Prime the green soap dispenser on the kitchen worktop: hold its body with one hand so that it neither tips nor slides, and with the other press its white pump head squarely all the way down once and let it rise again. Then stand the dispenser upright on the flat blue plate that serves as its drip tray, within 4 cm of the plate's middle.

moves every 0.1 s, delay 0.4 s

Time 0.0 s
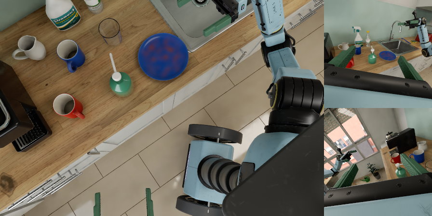C581 R517648333416507446449524583110e597705334 L474660225492507599599514507110e510688110

hold
R497505498 L499501505
R493512494 L497503513499500500500
R486522489502503499500 L495506526496500499500
R480532485504505498500 L492509537492500498500
R476540483506507497500 L491511544489499497500
R474543483507508497500 L490513546486499496500
R474544483507508497500 L490514547485499496500
R474544484507508497500 L490514547486499496500
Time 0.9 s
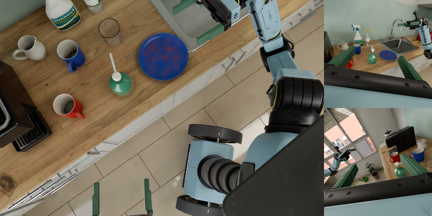C581 R511657329414510450453522585110e598709328 L472662235492513599599513506110e502688119

R474544485507508497500 L490515548486499497500e479494557
R475545485507508497500 L490515548485499497500e487501565
R475546488507509497500 L491516547485498496500e492499566
R475546491507509496500 L491516546485498496500e494491561
R474547493507508496500 L492518546485499496500
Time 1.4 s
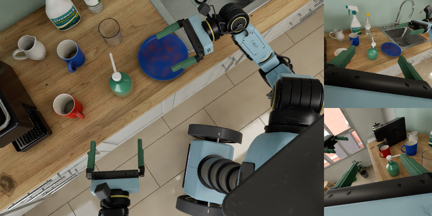C581 R497681320409520465467513593110e601717315 L467669260493538592600508504110e487683145

R474548496507508497500 L492519547486499497500
R474547497505506498500 L493520545488499497500
R474544497502503498500 L494520542492499498500
R476537497501501499500 L495519535495499499500
R481526498 L497515526
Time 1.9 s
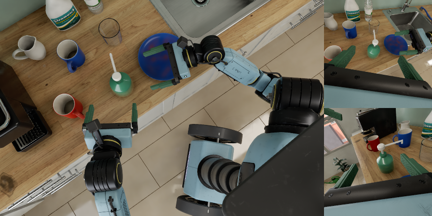C581 R483706315406529482482502598110e598723301 L462679285495562579600502505110e484677177

R490514498 L499509514
R497506499 L500504505
hold
R500500500
L499500500500500500460
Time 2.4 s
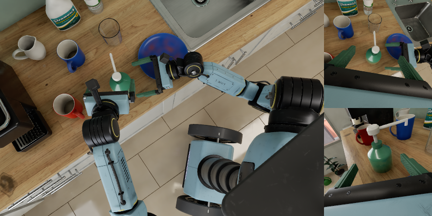C581 R472722314406531485484500599110e592726296 L460687301496568573600500506110e488672195

R496501500 L499501502500500500460
R491504500 L499503506500500500460
R484508500 L499506511500500500460
R478510499500501500500 L498510516500500500460
R474511498 L498513518500500500460
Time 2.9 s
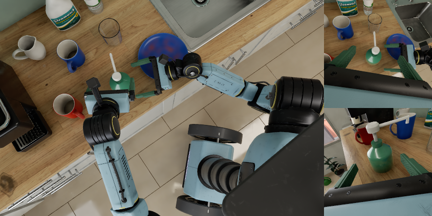C581 R472723314406531485484500599110e591726296 L460687302496568573600500506093e488672195

R472511496 L498515518500501500460
R474510497 L499516515500500500464
R479508497 L499516511
R485505498 L499514506
R489504498500500500460 L499511503
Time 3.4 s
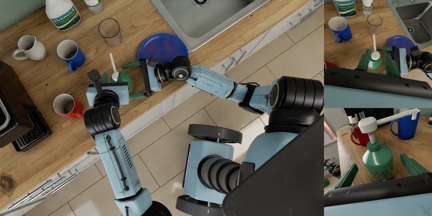C581 R460728313406531486485500599110e581727295 L459693310497568573600500505021e492671203

R492503499 L500508502
L500506501
R500500500 L500504501
L500502500
hold
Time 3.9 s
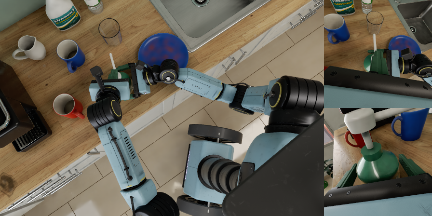C581 R452731312406531486485500599088e574727295 L459700313496568573600500506000e495672207

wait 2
L501502499
L501505499
L501506499
L500506500
L500505500
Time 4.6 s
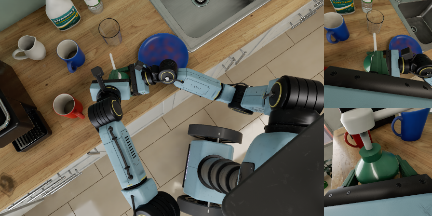C581 R452731312406531486485500599083e573727295 L459701313496568573600500506000e495673207

L500506500
L500507500
L500508499
L500509499
L500510499
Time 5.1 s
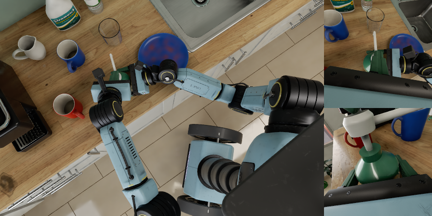C581 R452731312406531486485500599083e573727295 L459704313496568573600500506000e496674207

L500511499499500500500
L500512499
L500512499499500500500e500501500
L499515499
L499517498
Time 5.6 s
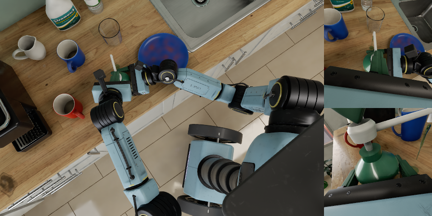C581 R452731312406531486485500599083e573727295 L459706313496567574600500505000e496676207

R499501501 L500501500499500500500
L499501499498500499500
hold
hold
hold
